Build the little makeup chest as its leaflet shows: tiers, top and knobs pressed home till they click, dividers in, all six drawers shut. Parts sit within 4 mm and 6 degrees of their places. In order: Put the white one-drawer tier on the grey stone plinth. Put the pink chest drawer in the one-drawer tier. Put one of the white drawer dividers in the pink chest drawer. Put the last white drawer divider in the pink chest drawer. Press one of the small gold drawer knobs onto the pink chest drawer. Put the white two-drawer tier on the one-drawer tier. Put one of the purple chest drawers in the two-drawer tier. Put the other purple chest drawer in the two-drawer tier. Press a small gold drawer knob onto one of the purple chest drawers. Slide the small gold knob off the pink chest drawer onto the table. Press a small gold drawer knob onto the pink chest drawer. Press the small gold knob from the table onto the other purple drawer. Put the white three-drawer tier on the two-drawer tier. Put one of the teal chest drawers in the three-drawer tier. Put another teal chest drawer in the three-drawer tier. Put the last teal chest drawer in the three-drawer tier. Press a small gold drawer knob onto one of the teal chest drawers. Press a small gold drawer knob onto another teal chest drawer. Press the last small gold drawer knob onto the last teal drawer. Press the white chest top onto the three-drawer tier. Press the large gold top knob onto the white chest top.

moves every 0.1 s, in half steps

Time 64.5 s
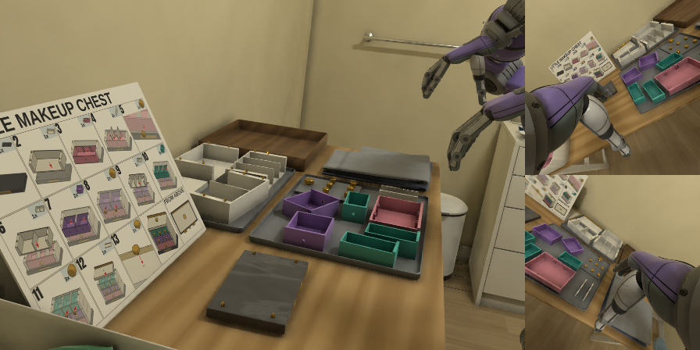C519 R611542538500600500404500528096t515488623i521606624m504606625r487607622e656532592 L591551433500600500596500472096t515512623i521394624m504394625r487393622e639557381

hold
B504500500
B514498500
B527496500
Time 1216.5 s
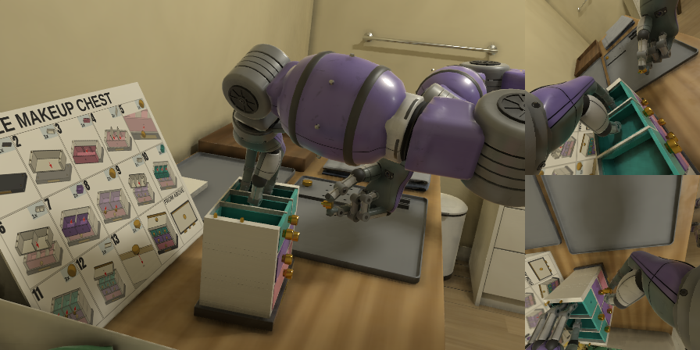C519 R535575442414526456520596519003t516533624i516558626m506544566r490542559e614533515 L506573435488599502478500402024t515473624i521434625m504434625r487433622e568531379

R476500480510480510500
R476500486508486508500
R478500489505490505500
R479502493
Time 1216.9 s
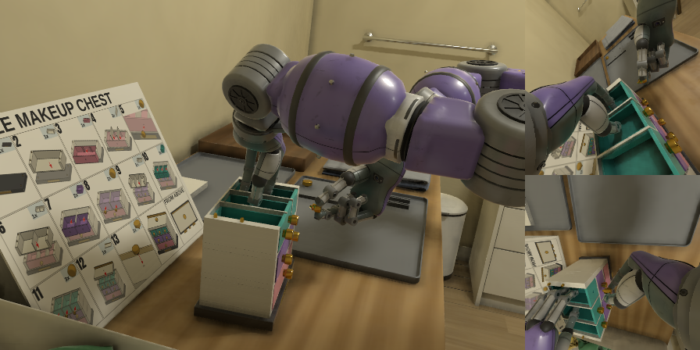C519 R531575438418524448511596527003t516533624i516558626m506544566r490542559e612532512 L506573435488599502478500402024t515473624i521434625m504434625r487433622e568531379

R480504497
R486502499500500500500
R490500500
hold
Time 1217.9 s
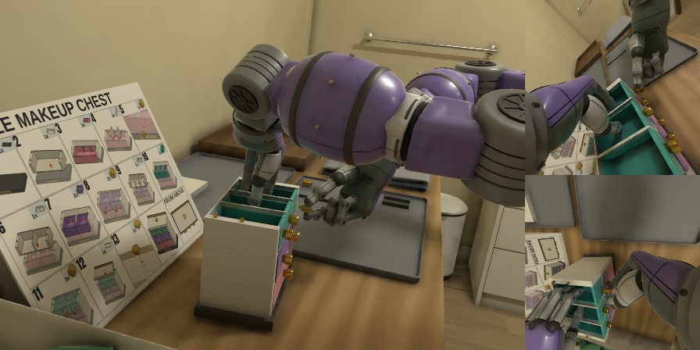C519 R527575438418524447511596527003t516533624i516558626m506544566r490542559e610533510 L506573435488599503478500402024t515473624i521434625m504434625r487433622e568531379

R495498503
R495498503
R495498503
R496500501
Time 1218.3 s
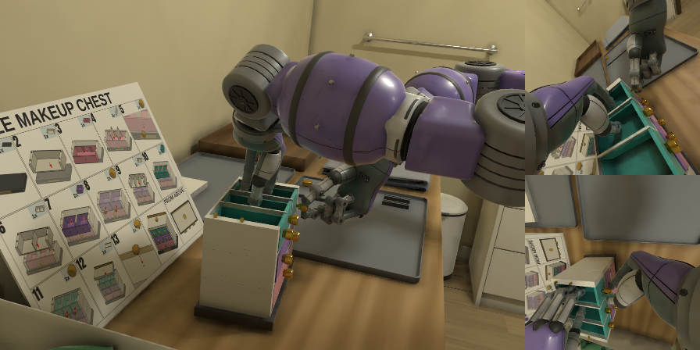C519 R526575439418524447511596527003t516533624i516558626m506544566r490542559e610533510 L506573435488599503478500402024t515473624i521434625m504434625r487433622e568531379

hold
hold
R500500500
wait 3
R498500500
R496500501
hold
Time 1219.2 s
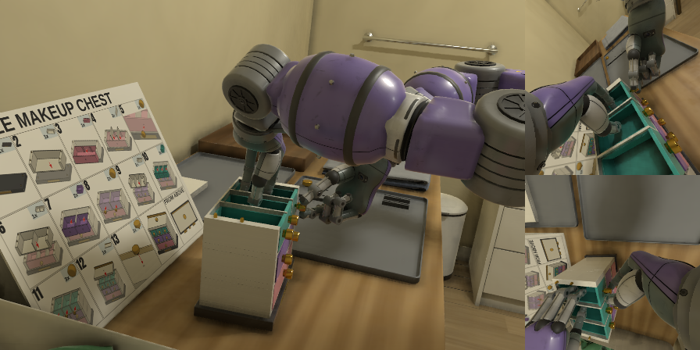C519 R525575439418524447511596527003t516533624i516558626m506544566r490542559e610533510 L506573435488599503478500402024t515473624i521434625m504434625r487433622e568531379

R498500500
R498500500
R496500499
hold
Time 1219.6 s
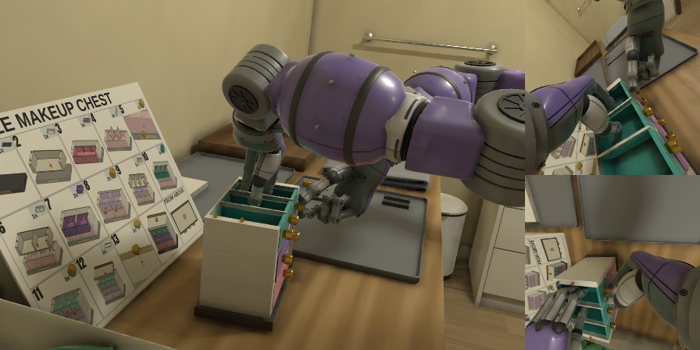C519 R524575439418524447511596527003t516533624i516558626m506544566r490542559e610533510 L506573435488599503478500402024t515473624i521434625m504434625r487433622e568531379

Rt501505499i501492498
R500500502
hold
hold
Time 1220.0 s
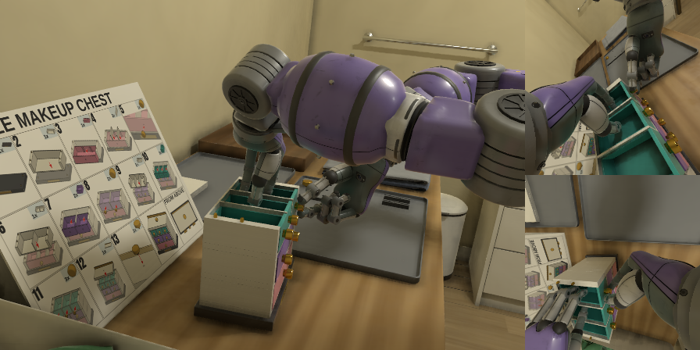C519 R524575439419524447511596527004t516532624i516557626m506544566r490542559e610533510 L506573435488599503478500402024t515473624i521434625m504434625r487433622e568531379

hold
Lt500496500i500504500m500505500r500506500
hold
Lt500496500i500504500m500505500r500506499
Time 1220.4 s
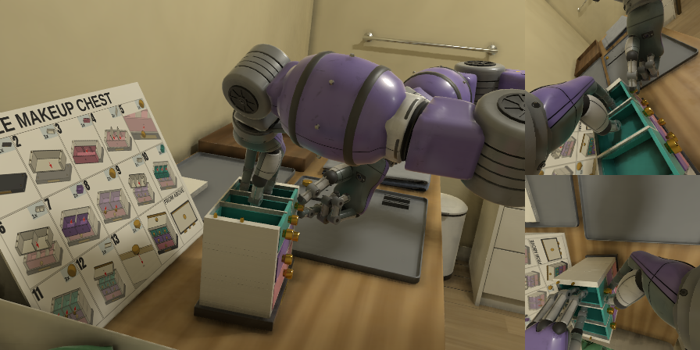C519 R524575439418524447511596527004t516532624i516557626m506544566r490542559e610533510 L506573435488599503478500402017t515470624i521437625m504438625r487438622e568531379

Lt500496500i500504500m500505500r500507499
Li500504500m500505500
Lt500496500i500504500m500505500r501505500
Lt500496500i500504500m500506500r501499500
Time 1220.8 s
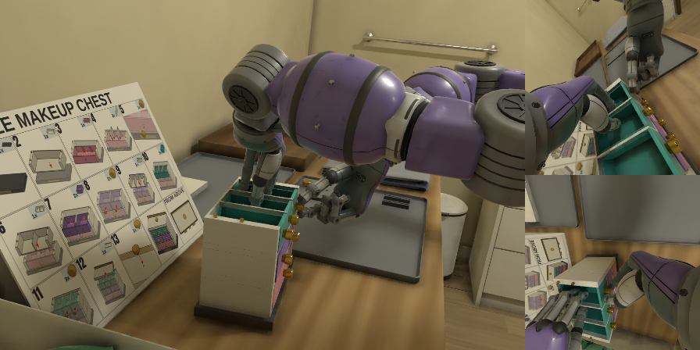C519 R524575439419524447511596527004t516532624i516557626m506544566r490542559e610533510 L506573435488599503478500402008t515466624i521442625m504443626r487444622e568531379

Lt500496500i500504500m500500499
Lt500501500i500505500m500500499
Lt500498500i500501500m500503499r499500500
Lt501492498i500503499m500506499r500501500
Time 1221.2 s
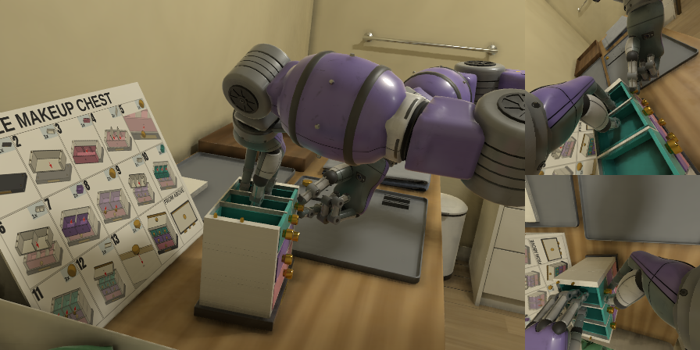C519 R524575439419524447511596527004t515532625i516557626m506544566r490542559e610533510 L506573435488599503478500402007t515465625i521444626m504444626r487442622e568531379

Lt501486495i499506497m500507498
Lt502482493i499509496m500507497r500502499
Lr500502499
Li500510496m500508496
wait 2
Lm501508497
hold
Lt501483494
hold
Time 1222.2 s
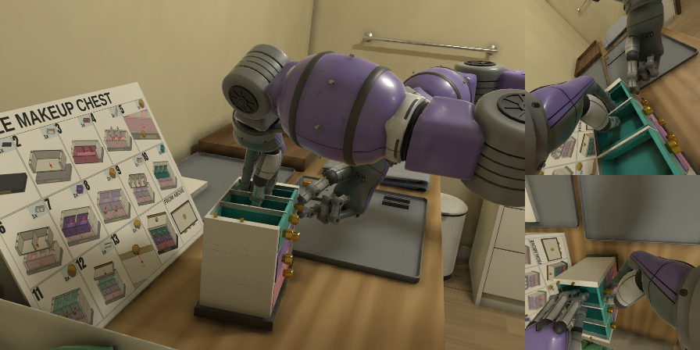C519 R524575439419524447511596527004t515532625i516557626m506544566r490542559e610533510 L506573435488599503478500402004t515463624i522445625m504445626r488443621e568531379

hold
Rt501508498i501493497 L498502500t501484495i499509497
R498500501 L498504500t501485495m501507497
R496500501r500500499 L500506498i499508497
R496500501t502508498m500500499 Lm500507497
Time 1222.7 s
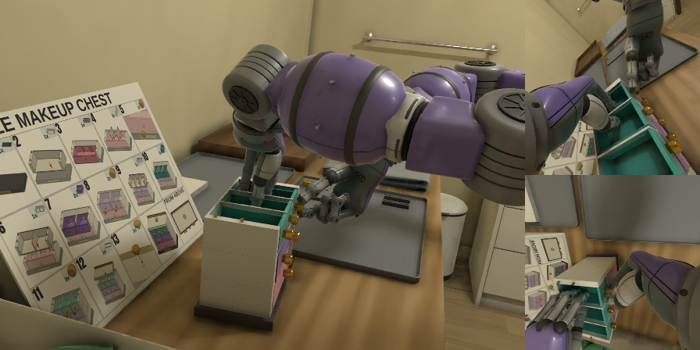C519 R524575439419524447511596527004t515532624i516557626m506545566r490542559e610533509 L506573435488599503478500402004t515464624i522445625m505445626r488443621e568531379

R496500501t503509497i502491497 L500508498
R495500503t503510497i502490497m500500498r500501498 L500510498t501486495i499508497
Rt503511497i502488496m500500498
Rt504513496i502486495m500500498 Lr500501500
Rt504514496i502485495 Lt502486495r500501500
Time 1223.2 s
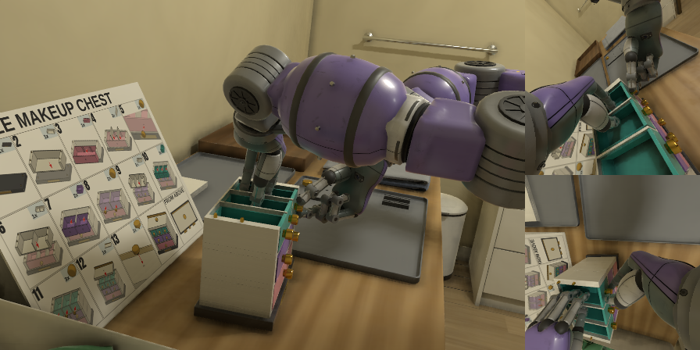C519 R524575439419524447511596527003t515533624i516557626m506545563r490543557e610533509 L506573435488599503478500402004t515464624i521445625m503445626r487444621e568531379

Rt504515495i503485494m500500499
Rt504517494i503482493 Lt502483494i499509496
R495498503t505522492i504478490 L500510498t503479492i499512495m501509496r500502499
Rt505523492i504477490 L501512496t503478491
R493500503r499501499 L503514497
R491500504
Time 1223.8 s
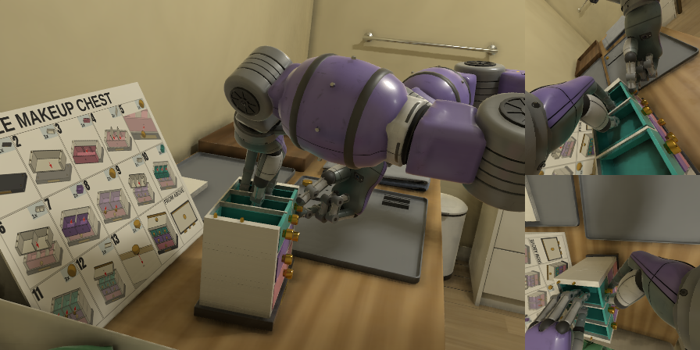C519 R524575439419524447511596527002t515534624i517557626m507545563r490543556e609533509 L506574435487599503479500402003t514463624i521445625m504445626r487444621e567532378

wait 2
R491500504 L502516499
R489500504
L505518497i499512495
R489500504
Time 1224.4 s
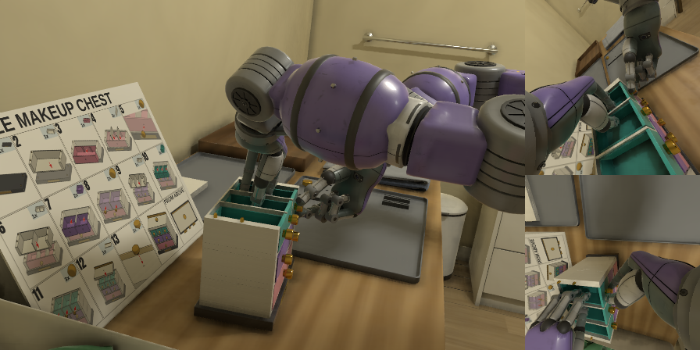C519 R523575439419524447511596527002t514534624i517557626m507545563r489544556e609533509 L506574435487599503479501402003t513463624i521445625m504445626r487444621e567532377

hold
Lt505478492
Rt507522492
hold
R487500503
L505518497t506478491
hold
R485500505 Lm501510495
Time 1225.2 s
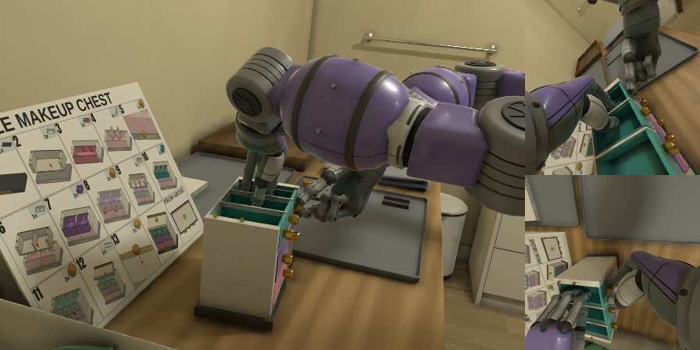C519 R523575439419524447511596527002t515534624i517557626m507545563r489544556e609533509 L506574435487599503479500402003t513463624i521445625m504445626r487444621e567532376

L505518497
R485500505t503522492i504476489
Lt504478491m500509496
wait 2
R483500502 L505518497
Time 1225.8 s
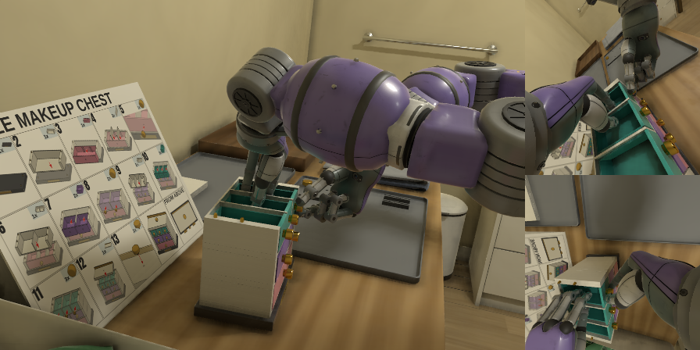C519 R523575439419524447511596527002t513534624i516557626m507545563r489544556e609533509 L506574435487599503479501402003t512463624i521445625m503445626r487444621e567532376

R483500504 L507516497t506478491
R483500504
hold
L504516499
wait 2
Lt508478491
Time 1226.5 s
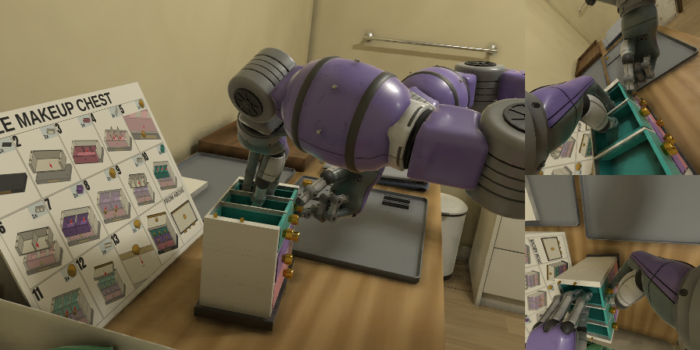C519 R523575439419525447512596527002t512534624i516557626m507545563r489544556e609533509 L507574435487599503479500402003t511463623i521445625m503444626r487444621e567533375

R485500503 L502516499
R487500503 L500514500
R489500502 Lt508478492m502510495
R491500502 L500514500
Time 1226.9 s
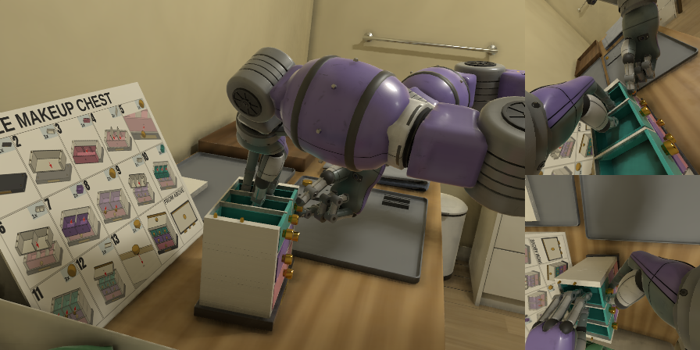C519 R523575439419525447511596527002t513534624i516557626m507545563r489544556e609533509 L506574435487599503479500402003t512463624i521445625m504445626r487444621e567532376

R493500503
R496500501 L498512500
Lm500509496
hold
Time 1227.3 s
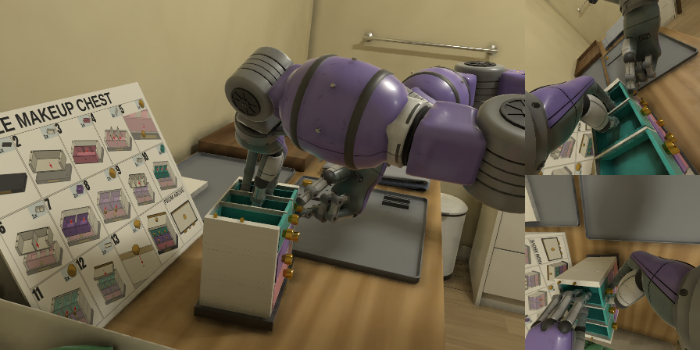C519 R523575439419524447511596527002t513534624i516557626m507545563r489544556e609533509 L506574435488599503478500402003t513463624i521445625m504445626r487444621e567532377

R496500501 Lt506478491
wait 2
Rt503521492i504477490 L498510500t506479492i499511496r500501500
R498500501t503519493i504479491 Lt506481493i499510496m501508496
R500500502t502517494i503480492 L496508499t505483494
